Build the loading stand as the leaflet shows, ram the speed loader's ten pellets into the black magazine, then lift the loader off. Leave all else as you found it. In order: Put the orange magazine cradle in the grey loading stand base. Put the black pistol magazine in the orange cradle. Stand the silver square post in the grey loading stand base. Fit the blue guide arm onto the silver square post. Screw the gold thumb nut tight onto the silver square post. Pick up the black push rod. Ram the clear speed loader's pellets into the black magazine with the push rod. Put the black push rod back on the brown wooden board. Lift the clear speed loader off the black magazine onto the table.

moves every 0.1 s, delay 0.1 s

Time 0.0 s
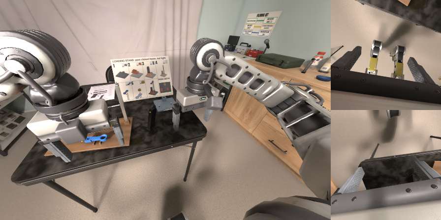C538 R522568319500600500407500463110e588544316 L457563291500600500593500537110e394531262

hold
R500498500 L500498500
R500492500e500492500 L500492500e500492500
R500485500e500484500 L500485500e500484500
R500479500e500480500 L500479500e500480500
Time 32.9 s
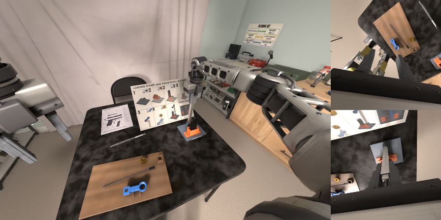C538 R539592386500600501592499538015e574537323 L440551284500600500555500583050e383512242

R500507500
R499507499
hold
hold
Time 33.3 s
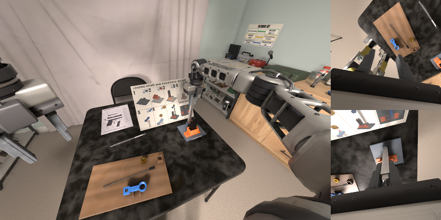C538 R539593387500600501592500538015e574538323 L440551284500600500555500583050e383512243

R499504499
R499502499
R499499499
R499497499
hold
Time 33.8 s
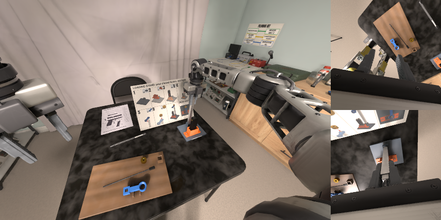C538 R539593386500600500592500538015e574537323 L440551284500600500555500583050e383512242

hold
R498497499500499500530
hold
hold
R501500500
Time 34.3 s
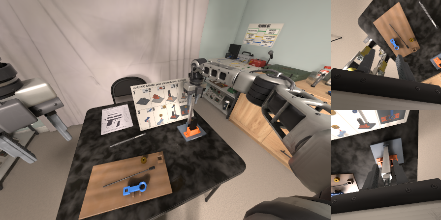C538 R539592386500600501592500539046e574537323 L440551284500600500555500583050e383512242

R501493500
R500477500
R500465500
R500461500
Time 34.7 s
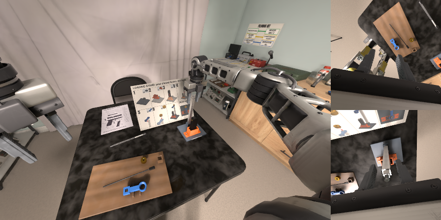C538 R539588386500600501592500539045e574535323 L440551284500600500555500583050e383512242

R498466497
R494474493500498500500e502486498
R486481482500495500490
R476485468500492500500
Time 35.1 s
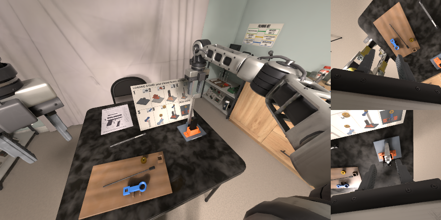C538 R538573385500600501592500540045e574528323 L440551284500600500555500583050e383512242

R468489458499489500500
R463493452499487500500
R461497449499485500500
R461501448499482500500
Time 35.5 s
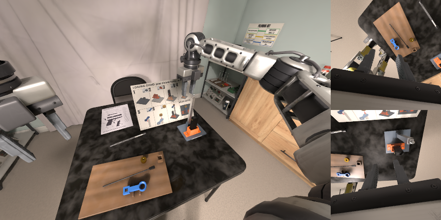C538 R524567367500600501584500554035e578526321 L440550284500600500555500583050e384512242

R460504449499481500500
R460507449499480500500
R460510449499479500500
R461513450499479501500
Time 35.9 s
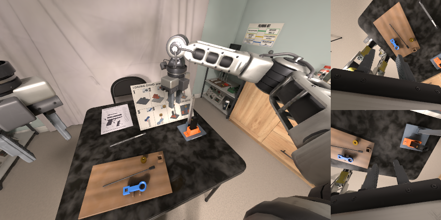C538 R507568345501600501565499576035e575527322 L440550284500600500555500583050e384512242

R462517451499479501500
R463520451499478500500
R465523454500479500500e464508506
R467526457500480500500e464508504
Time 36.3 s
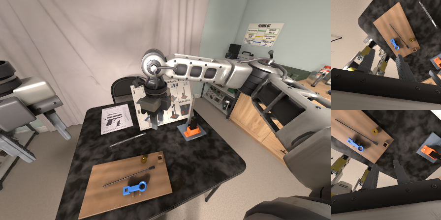C538 R491575322500600500537500593035e562530326 L440550284500600500555500583050e384512242

R470529461499482500500
R474532466499484501500
R477533471500485501500
R480535474500486500500
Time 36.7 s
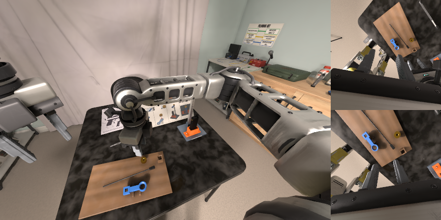C538 R477589305500600500510500600035e546536326 L440551284500600500555500583050e384512242

R483537478500488500500
R486539482500489501500
R490541486499490501500
R492542489499491500500
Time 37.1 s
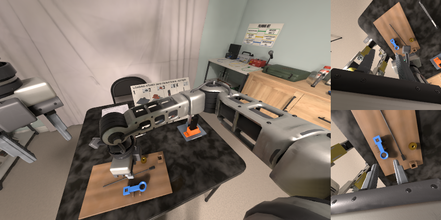C538 R470605295500600500490500600035e535545324 L440551284500600500555500583050e384512242

R495540493500492500500
R497536496500493501500
R499525498500496501500
R500511499
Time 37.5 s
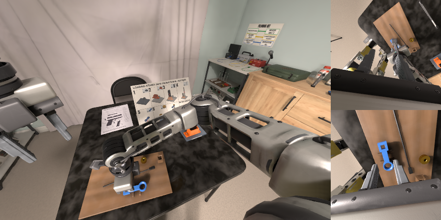C538 R467623291500600500478500597035e532554321 L440551284500600500555500583050e384512242

hold
hold
R500511501
R500523501
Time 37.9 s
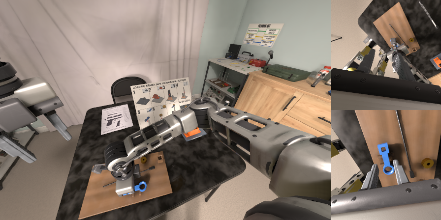C538 R467626291500600500477500597035e531556320 L440551284500600500555500583050e384512242

R501526500
R500521500
R500512500
hold
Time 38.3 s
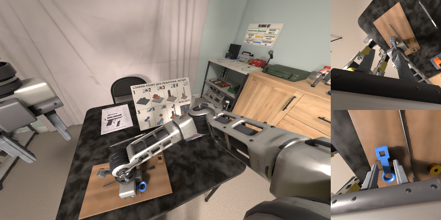C538 R467636291500600500477500597035e531561318 L440551284500600500555500583050e383512242

hold
R500500500500500500464
hold
hold
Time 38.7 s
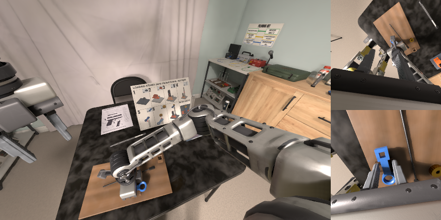C538 R467637291500600500477500597016e531561318 L440551284500600500555500583050e383512242

hold
R500498500
R500489500
R500481500
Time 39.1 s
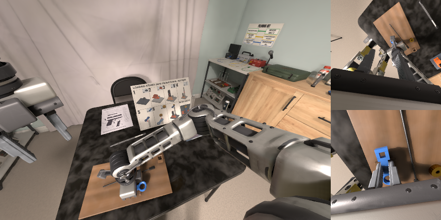C538 R467636291500600500477500597014e531561318 L440551284500600500555500583050e384512242

R500486500
hold
hold
hold
R501485500500502500500
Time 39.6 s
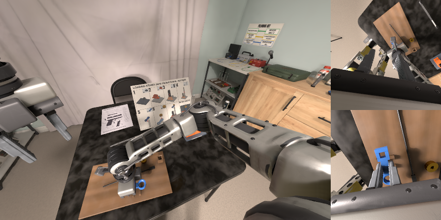C538 R467631291500600500477500597014e531558319 L440551284500600500555500583050e383512242

R501468501500505500500
R503459504500507500500
R506457507500509499500
R508457510500510499500
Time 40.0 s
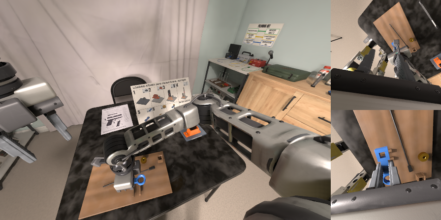C538 R468617293500600500485500599014e533553321 L440551284500600500555500583050e384512242

R510458512500510500500
R513460516500511500500
R516462519500513499500
R519464522500514499500
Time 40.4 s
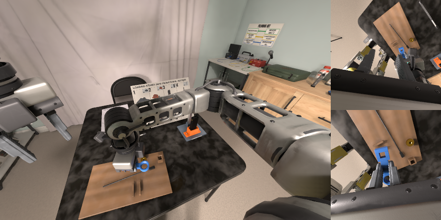C538 R473599299500600500502500600014e539543325 L440551284500600500555500583050e383512242

R522466525500514500500
R525468529500515500500
R528471533500517500500
R531473537500519500500
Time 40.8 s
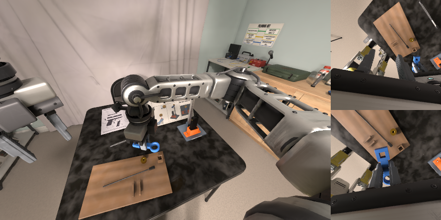C538 R484583311500600500525500597014e552535326 L440551284500600500555500583050e383512242

R534476541500520499500e536485495
R536479543500520499500
R538482545500520500500
R540486547501520500500
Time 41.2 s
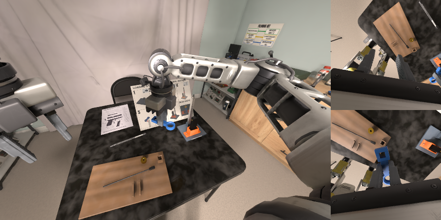C538 R499573329500600500553500585014e568530324 L440551284500600500555500583050e383512242

R541489547501520499500
R540493547500520499500
R540496548500519500500
R541499548501517500500
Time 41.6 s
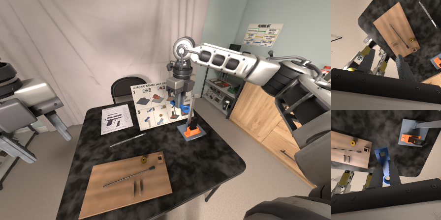C538 R517569350500600499576500565014e580529321 L440551284500600500555500583050e383512242

R541501547501516499500
R539505546501514499500
R536508544501511500500
R528511534501508500500
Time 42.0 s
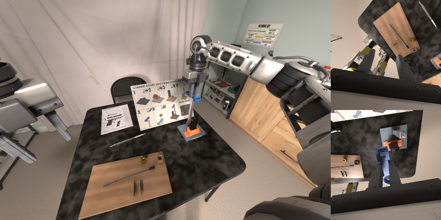C538 R535570371500600500589500545014e583529319 L440551284500600500555500583050e383512242

R518511522501505499500
R508507510501502499500
hold
hold
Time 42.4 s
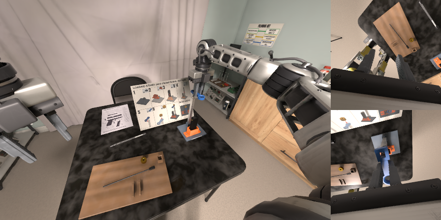C538 R542573379500600500592500539014e581530320 L440551284500600500555500583050e383512242

hold
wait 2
R500505501
R501511501499500501500
R501514500
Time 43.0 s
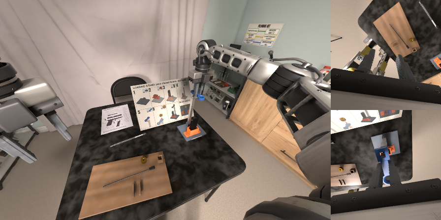C538 R542574379500600501592499539014e581530320 L440551284500600500555500583050e383512243

R501514500
R500513500
R500512500
R500510500
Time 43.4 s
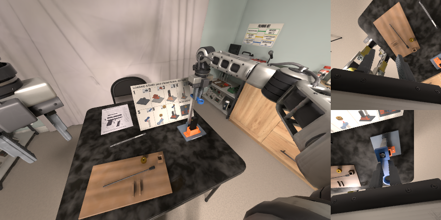C538 R542580380499600500592500539014e582533320 L440551284500600500555500583050e383512243

hold
hold
R500501500
R500493500e497493501
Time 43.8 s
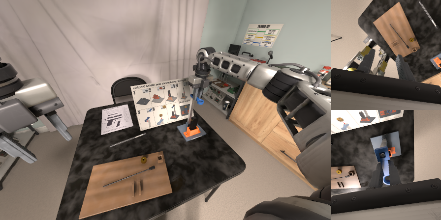C538 R542580380499600501592500539014e583533320 L440551284500600500555500583050e383512243

R499485500499500500500
R499482500
R500489500
hold
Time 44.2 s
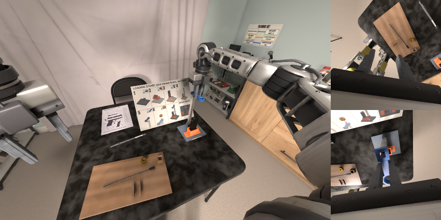C538 R542575380499600500592501539014e582531320 L440552284500600500555500583050e383512243

hold
hold
R501505499
R501510499
R501513500
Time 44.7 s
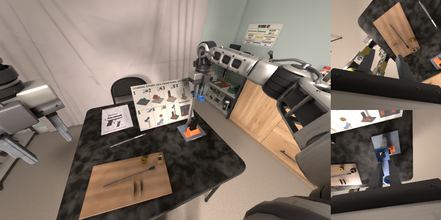C538 R542576379499600500592501539014e582531320 L440552284500600500555500583050e383512242

R500514500
R500513500
R500511500
hold
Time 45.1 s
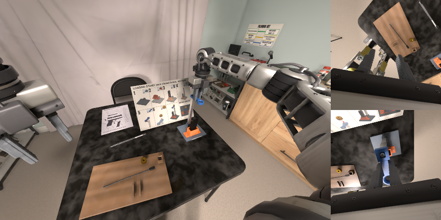C538 R542581379499600500592501539015e582533320 L440552284500600500555500583050e383512242

hold
R500500500
hold
R500500500500500500521
hold
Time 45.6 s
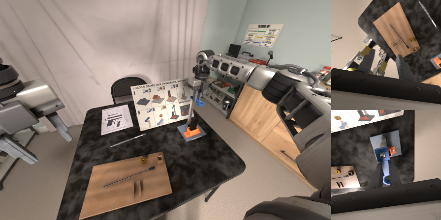C538 R542583379499600500592501539014e583534320 L440552284500600500555500583050e383512242

hold
hold
R500498500
R500487500
R499476499
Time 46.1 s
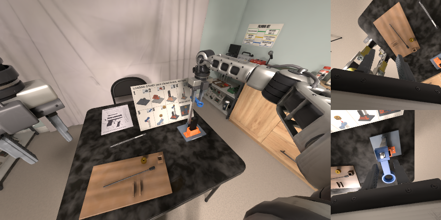C538 R542583379499600500592501539035e583534320 L440552284500600500555500583050e383512242

R496476497500498500500
R491480493500495500514
R479483484500489500500
R467486474500483500500
